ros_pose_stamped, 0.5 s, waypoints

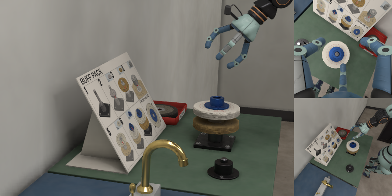R 365 209 295, 58 31 -75, 33 -93 -13, 90, tips 0 -53 147, 46 26 147, -45 27 146. Base. Camera -141 1644 580, 45 -85 -27, -88 -47 1
pose: {position: {x: 0.3648, y: 0.2091, z: 0.2946}, orientation: {x: -0.926, y: -0.135, z: -0.332, w: 0.120}}
gripper: {position: 0.0897}
thumb: {thumb_x: 0.0000, thumb_y: -0.0529, thumb_z: 0.1466}
index: {index_x: 0.0458, index_y: 0.0261, index_z: 0.1469}
middle: {middle_x: -0.0454, middle_y: 0.0269, middle_z: 0.1463}
base: {forward: 0.0000, left: 0.0000, turn_left: 0.000}

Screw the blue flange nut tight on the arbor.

pose: {position: {x: 0.3645, y: 0.2095, z: 0.3031}, orientation: {x: -0.914, y: -0.133, z: -0.361, w: 0.131}}
gripper: {position: 0.0900}
thumb: {thumb_x: 0.0000, thumb_y: -0.0531, thumb_z: 0.1466}
index: {index_x: 0.0458, index_y: 0.0256, index_z: 0.1467}
middle: {middle_x: -0.0458, middle_y: 0.0270, middle_z: 0.1463}
